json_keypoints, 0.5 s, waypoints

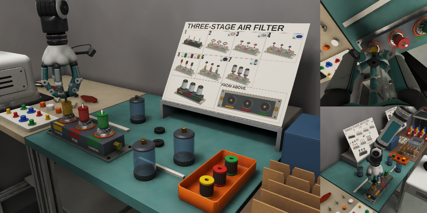R 382 168 145, 0 0 -100, -98 -18 0, 29, tips 0 -22 146, 21 -7 146, 13 19 146, -14 18 147, -21 -7 146. Base. Camera -79 -615 391, 72 61 -33, 64 -77 -3
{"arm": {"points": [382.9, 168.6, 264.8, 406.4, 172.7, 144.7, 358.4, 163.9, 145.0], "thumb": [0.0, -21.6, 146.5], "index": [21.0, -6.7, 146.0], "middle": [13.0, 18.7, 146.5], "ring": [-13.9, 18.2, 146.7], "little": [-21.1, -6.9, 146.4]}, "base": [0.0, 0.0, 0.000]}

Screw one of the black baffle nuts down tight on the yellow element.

{"arm": {"points": [384.2, 167.0, 260.8, 400.6, 169.8, 140.8, 366.7, 163.7, 140.9], "thumb": [0.0, -9.1, 140.5], "index": [4.1, -1.3, 137.2], "middle": [2.5, 3.0, 136.9], "ring": [-2.4, 2.7, 136.8], "little": [-3.9, -1.1, 137.1]}, "base": [0.1, 0.0, 0.001]}
